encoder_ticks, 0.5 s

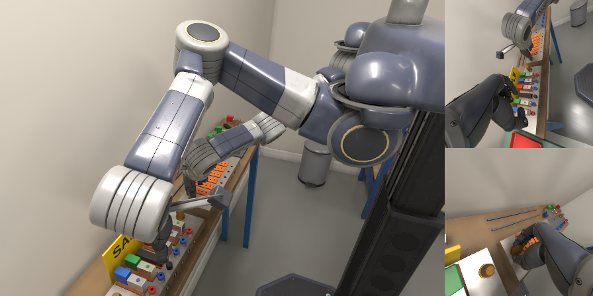R joints -37 58 -46 49 5 -115 118, 452 128 45, 0 0 -100, 56 -83 0, 13, tips 14 33 124, 23 61 125, 6 62 125, -11 43 56, -22 42 51. L joints 5 107 105 97 -88 -106 -152, 368 397 176, 0 0 -100, -58 82 0, 18, tips 17 -23 106, 17 -70 107, 6 -44 74, -10 -40 66, -21 -39 60. Torso joints 674. Base. Camera 156 661 581, 30 -80 -52, -93 -36 2
1625,2704,1520,2606,2107,736,3388,13,14,33,124,23,61,125,6,62,125,-11,43,56,-22,42,51,2105,3265,3247,3148,1042,837,321,18,17,-23,106,17,-70,107,6,-44,74,-10,-40,66,-21,-39,60,674,0,0,2048

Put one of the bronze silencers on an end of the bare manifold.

1612,2795,1399,2464,2321,733,3581,0,15,45,121,22,54,123,6,55,123,-11,44,55,-21,41,51,2105,3266,3246,3149,1042,836,321,19,17,-23,107,17,-70,107,6,-44,74,-10,-40,65,-21,-39,60,675,0,0,2048
